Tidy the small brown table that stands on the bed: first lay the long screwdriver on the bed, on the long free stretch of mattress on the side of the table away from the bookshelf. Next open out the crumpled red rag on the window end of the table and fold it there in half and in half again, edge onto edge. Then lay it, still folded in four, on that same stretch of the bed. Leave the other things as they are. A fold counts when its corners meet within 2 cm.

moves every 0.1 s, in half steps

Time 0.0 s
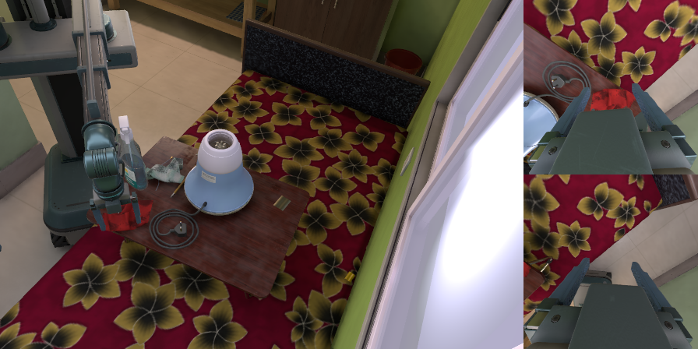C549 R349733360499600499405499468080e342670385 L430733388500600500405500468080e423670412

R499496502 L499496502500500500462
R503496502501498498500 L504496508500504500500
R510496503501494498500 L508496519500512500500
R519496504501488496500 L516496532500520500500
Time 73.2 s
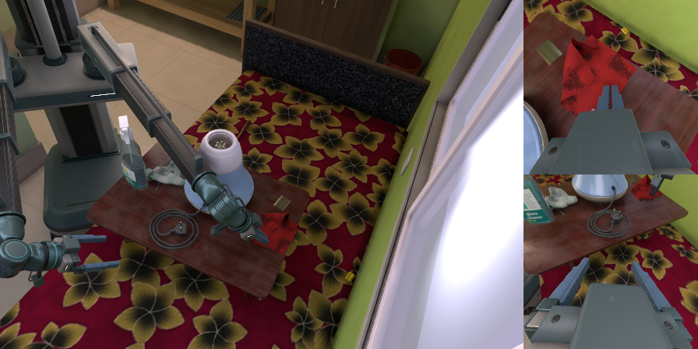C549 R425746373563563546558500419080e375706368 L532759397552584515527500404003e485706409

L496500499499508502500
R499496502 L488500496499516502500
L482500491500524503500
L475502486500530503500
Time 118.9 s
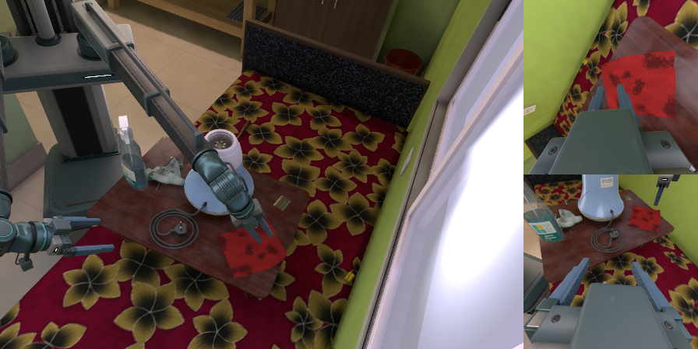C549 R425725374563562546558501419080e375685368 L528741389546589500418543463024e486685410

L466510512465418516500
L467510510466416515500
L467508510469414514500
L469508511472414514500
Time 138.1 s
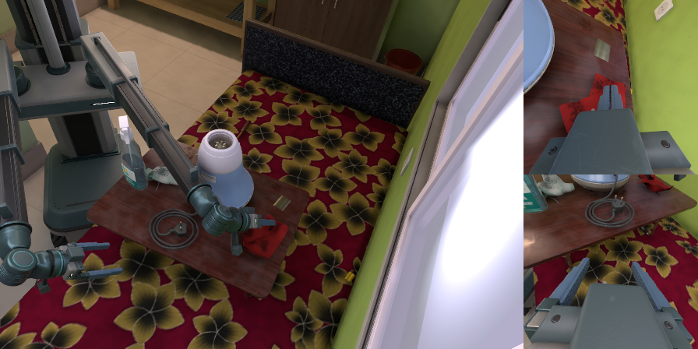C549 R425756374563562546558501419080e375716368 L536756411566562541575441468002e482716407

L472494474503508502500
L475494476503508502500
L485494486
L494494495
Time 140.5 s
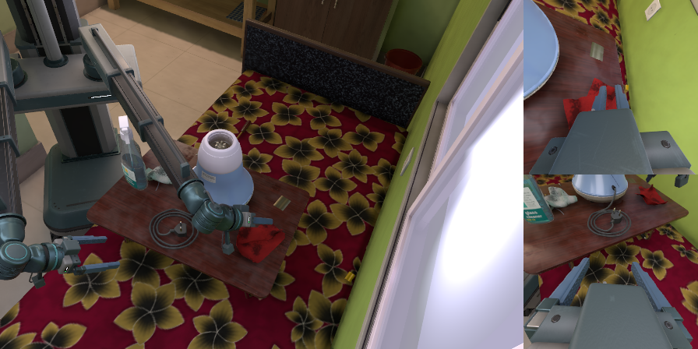C549 R425746374564561546558501419080e374707368 L532746407568561540573442464016e476707403

R500444500e500456497 L499444502e498456499
R499446502e498456499 L499444502e498456499
R499446502e500456500 L499446502e500456500
R499454502e502456501 L499454502e503456500
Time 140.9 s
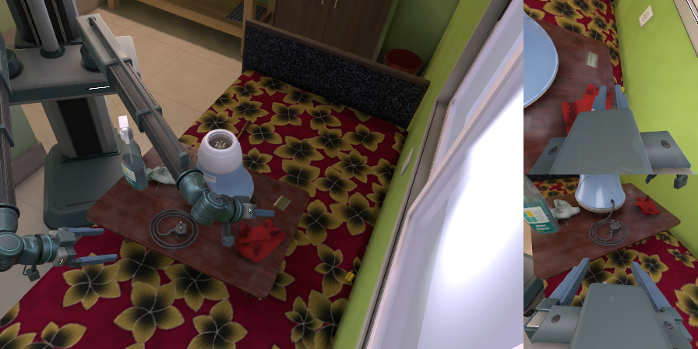C549 R425735373564561546558501419080e374697367 L532735407568561540573442464016e476697403

R499470502e503468502 L499468502e504468501
hold
R499496502
hold
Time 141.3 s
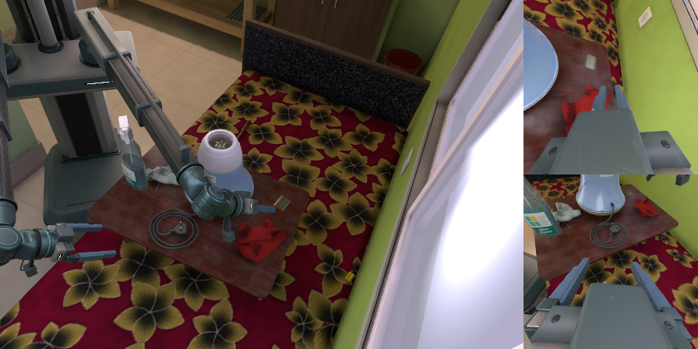C549 R425732374563562546558501419080e375692368 L532732407567562540574443464016e477692403

hold
L494502501501504506508
L490510503503508512500
L484518505506512519500
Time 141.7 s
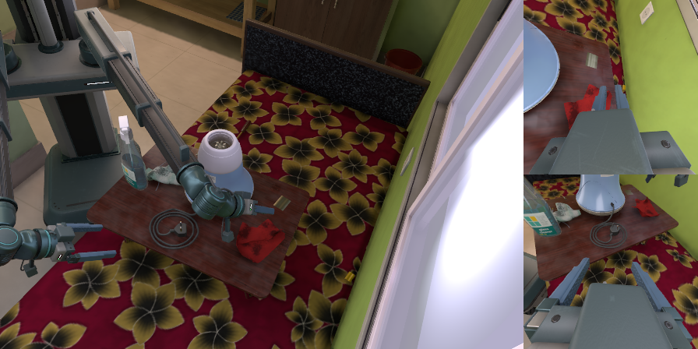C549 R425732374563562546558501419080e375693368 L531734407566565539575447461016e477693404

L478524506506516525500
L478524506508518526500
L478524506508518526500
L476522505508520526500
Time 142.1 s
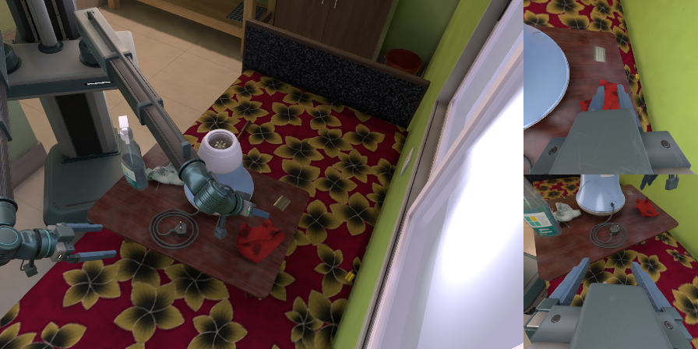C549 R425732374563562546558501419080e375693368 L527740407557575534578464449024e478693407

L475520506506520525500
L477520507506520525500
L478518506506522525500
L476516505505522524500
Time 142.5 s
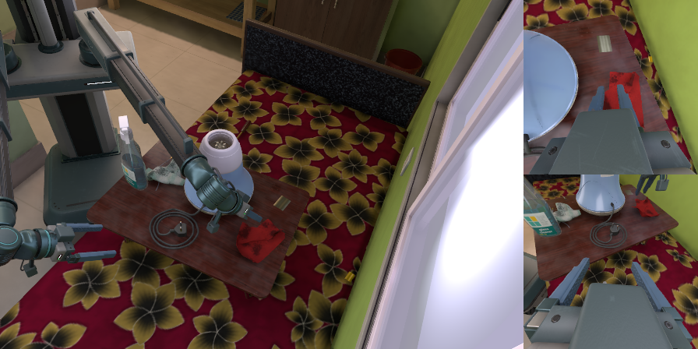C549 R425732374563562546558501419080e375693368 L522745408547583530574481435024e479693411

L475516506505524524500
L475514506505524524500
L476512505503524522500
L479508504502518517500
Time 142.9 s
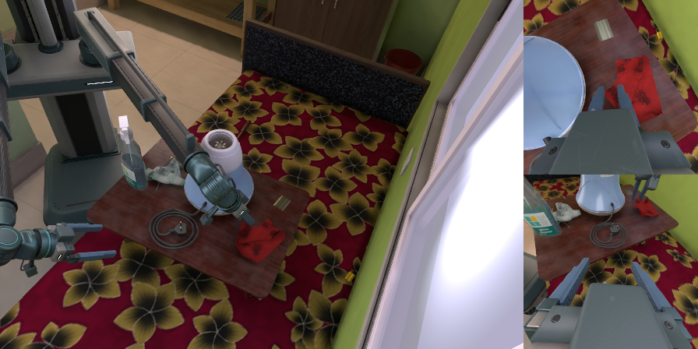C549 R425732374563562546558501419080e375693368 L517749409537589525563496422024e479693415

L486504505502514511500
L493500502501508506500
hold
hold
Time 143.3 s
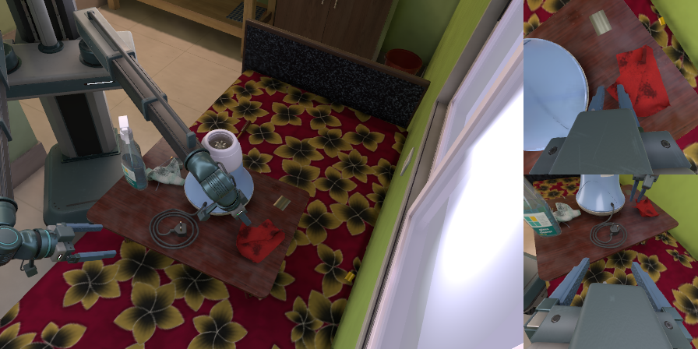C549 R425732374563562546558501419080e375693368 L515750410534591523558499418024e480693416

L494496505500496500500
L490494507502494501500
L492494504
hold
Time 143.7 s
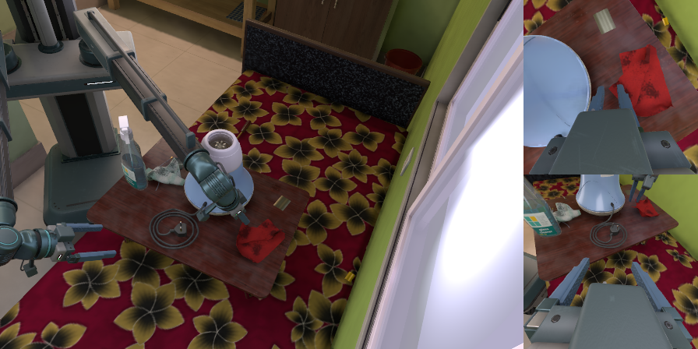C549 R425732374563562546558501419080e375692368 L514750410532591525560500420024e479692416

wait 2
L499496502
R497506500e498510499 L499506502e498510499
R497520500e498526499 L499520502e498526499
R499532502e498536499 L499532502e498536499
R499530502e500536500 L499530502e498536499
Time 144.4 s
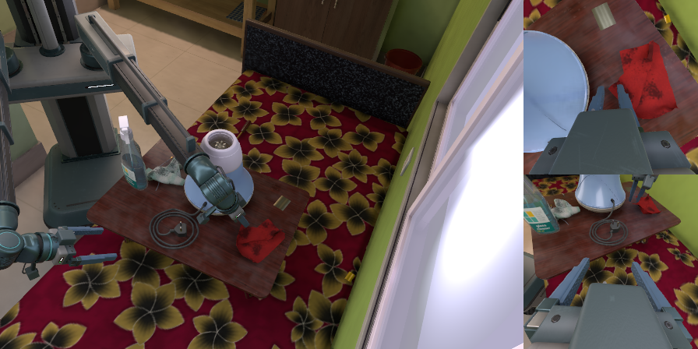C549 R425737374563562546558501419080e374697368 L514755410532591525560500420024e479697416

R499518502e500524500 L499518502e500524497
Le500510497
hold
R499494502 L497494500
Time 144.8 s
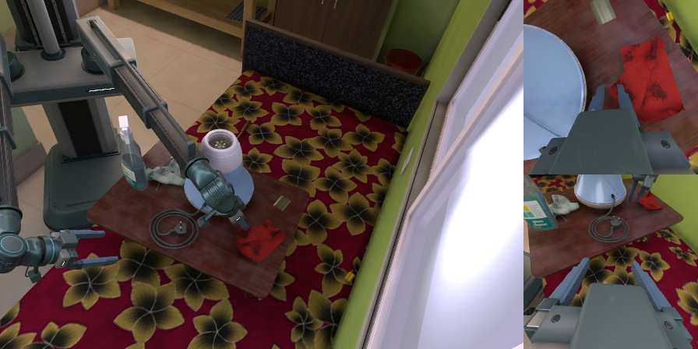C549 R425740374563562546558501419080e374700368 L514758410532591525560500420024e479700416

hold
hold
L497496498
L494496495
hold
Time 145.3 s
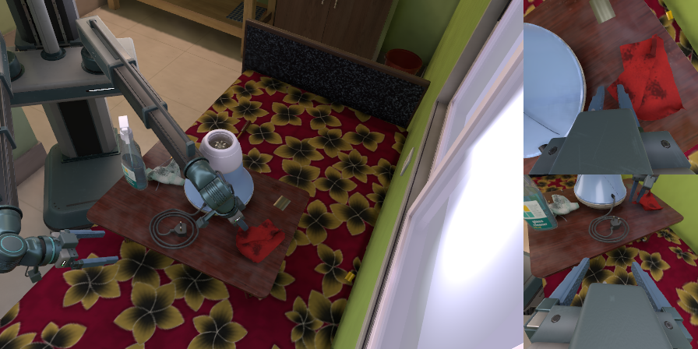C549 R425740374563562546558501419080e375700368 L513758410532591525560500420024e479700415

hold
hold
R499498502
R499502502 L497502500
R499504502 L497504500
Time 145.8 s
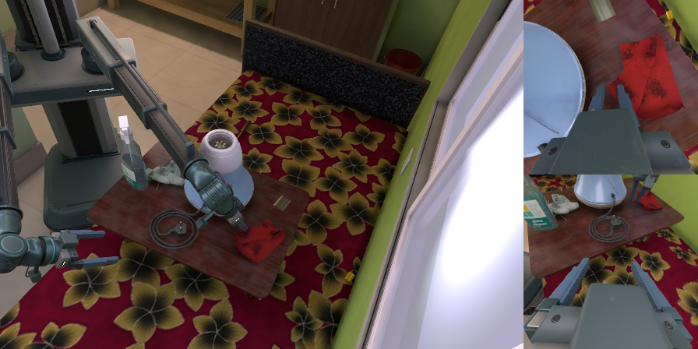C549 R425740374563562546558501419080e375701368 L513759409532591525560500420024e479701415

L499502502
R497496500
hold
hold
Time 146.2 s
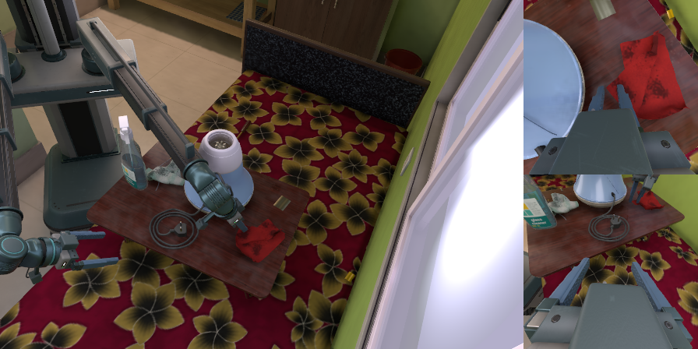C549 R425741374563562546558501419080e374702368 L513759409532591525560500420024e479702415

hold
L499494502500500500476
hold
hold
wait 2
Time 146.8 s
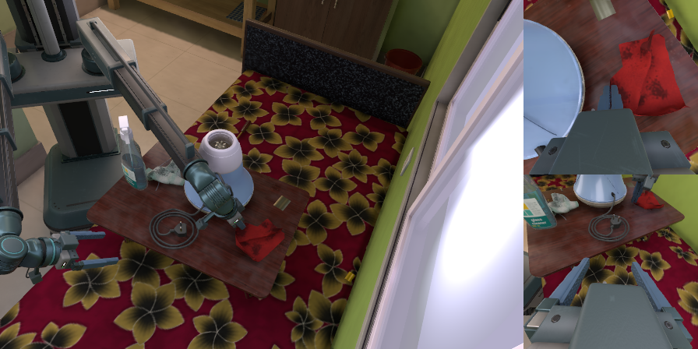C549 R425741374563562546558501419080e374702368 L513759410532591525560500420002e479702415

hold
hold
hold
hold
R499490502 L499490502
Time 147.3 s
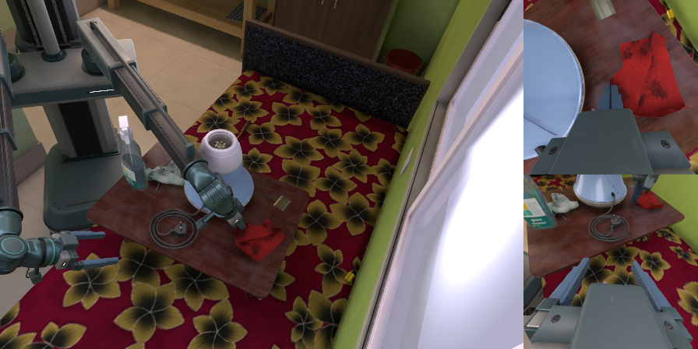C549 R425741374563562546558501419080e374702368 L513759410532591525560500420002e479702415

R499476502e500482500 L499476502e500482497
R499460502e500466500 L499460502e500466497
R499452502e500458500 L499450502e500458497
R499454502e500460500 L499454502e500460497
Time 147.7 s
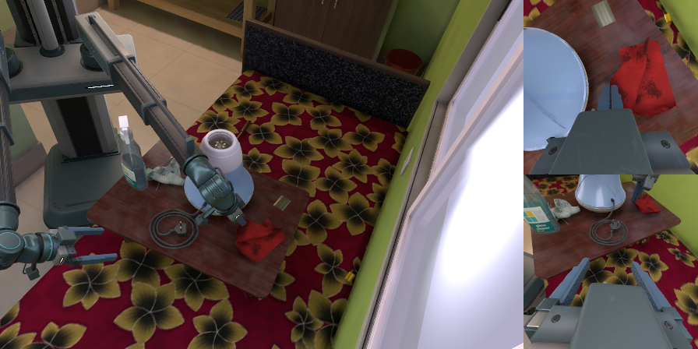C549 R425735374563562546558501419080e375695368 L513753410532591525560500420002e479695415

R499466502e498472499 L500466500e500472497
hold
hold
hold
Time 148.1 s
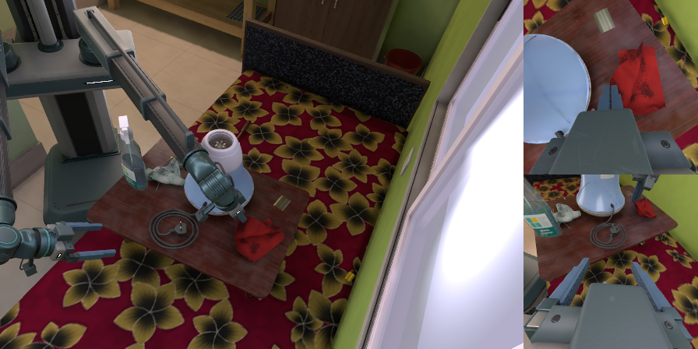C549 R425731374563562546558501419080e375692368 L513749409532591525560501420002e479692415

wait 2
L497494500
R497486500e498492499 L497486500e498492499
R497470500e498476499 L499470502e498476499
R499454502e498462499 L498452503e498462499
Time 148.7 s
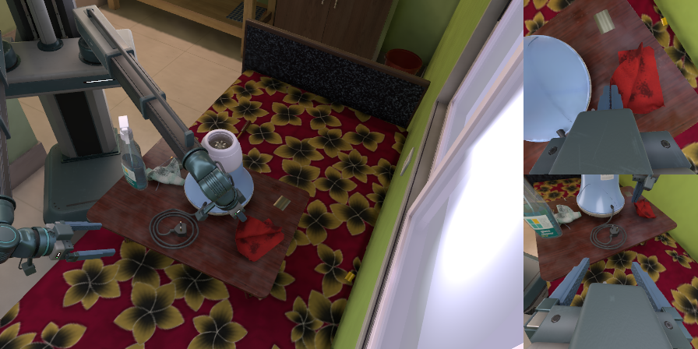C549 R425729373563562546558501419080e374689368 L513747409532591525560501420002e479689415

R499446502e498456499 L498446503e497456498
R499448502e500456500 L499448502e500456497
R499460502e500464500 L500460500e501464498
R499478502 L500478500
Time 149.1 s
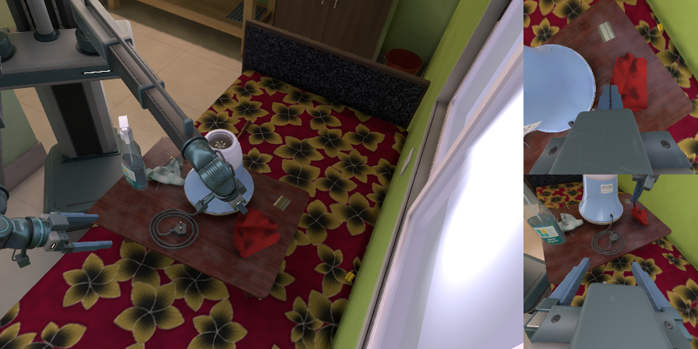C549 R425719374563562546558500419080e375680368 L513738409532591525560500420002e479680415

hold
L499496502
hold
hold
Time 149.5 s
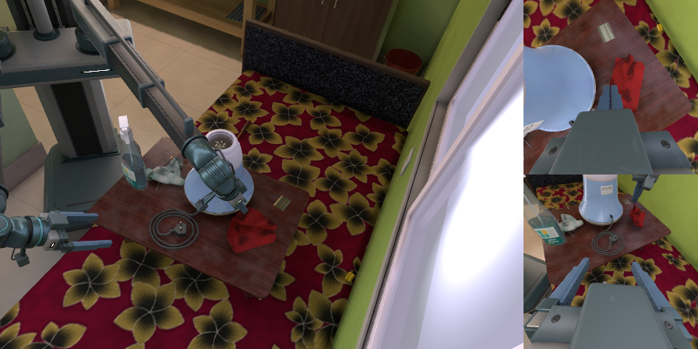C549 R425719374563562546558501419080e375680368 L513737409532591525560500420002e479680415

hold
L498496496500506503500
L494498491501512506500
L494500485501520508500
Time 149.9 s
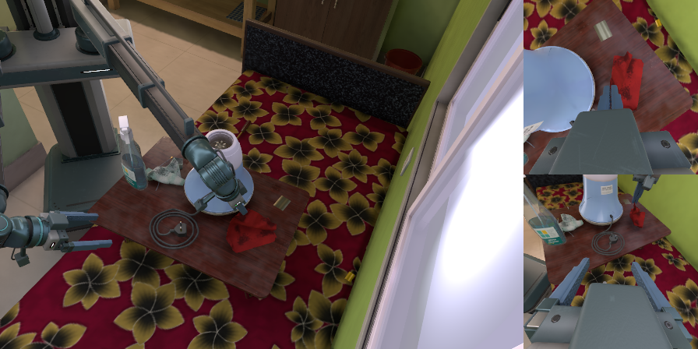C549 R425719374563562546558501419080e375680368 L513738408531592523555503416002e479680415

L493502480502524511500
L494502478503526512500
L493502480503528512500
L493502480500528513500
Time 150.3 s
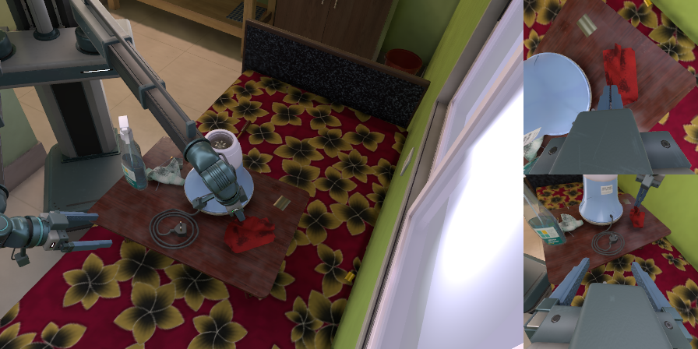C549 R425719374563562546558501419080e375680368 L511739403527594519536509407002e480680412

L491502478499528512500
L493502480500528510500
L493500480500530510500
L494500478500530510500
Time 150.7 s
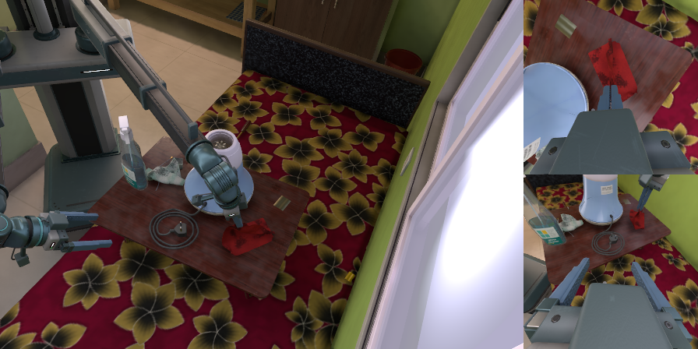C549 R425719374563562546558501419080e375680368 L510741398522597513514510402002e482680411

L493500480500528510500
L495498484501522508500
L496498489501516506500
L496496495
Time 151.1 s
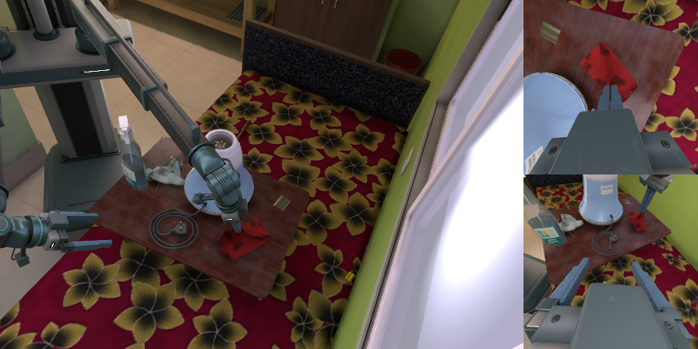C549 R425719374563562546558501419080e375680368 L509741395519598511499511401002e484680409

hold
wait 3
R499496502 L499496502
R499504502e500510500 L499506502e500510500
R499518502e500524500 L499518502e500524500
